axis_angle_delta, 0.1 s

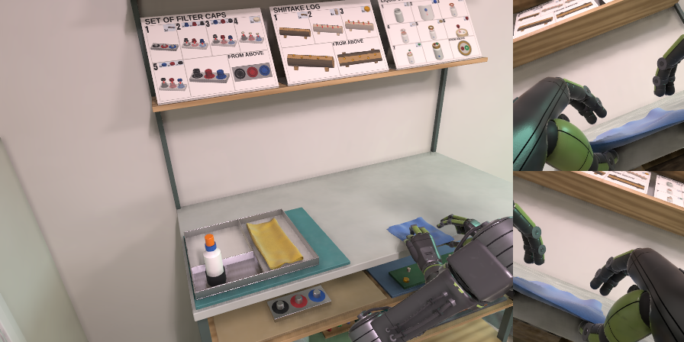R 420 -87 19, 80 38 -46, 50 -1 86, 40, tips 15 20 125, 23 74 125, 6 74 125, -10 40 66, -22 39 59. L 422 18 21, 79 -40 -46, -50 1 -87, 41, tips 15 -19 124, 23 -75 125, 6 -75 125, -10 -40 66, -22 -39 60. Base. Camera -248 731 699, 88 -26 -41, -32 -94 -9

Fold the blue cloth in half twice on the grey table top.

right position: 0.0 0.0 0.5; gripper: 3.0; thumb: 0.0 0.8 -0.1; index: 0.0 -0.4 0.0; middle: 0.0 -0.4 -0.1; ring: 0.0 0.0 -0.2; little: 0.1 0.0 -0.2
left position: 0.1 0.0 0.6; rotation: -0.46 -0.88 0.11 0.1; gripper: 3.2; thumb: 0.0 -0.8 -0.2; index: 0.0 0.5 -0.1; middle: 0.0 0.4 -0.1; ring: 0.0 0.0 0.0; little: 0.1 0.0 -0.2
base: 0.0 0.0 0.0
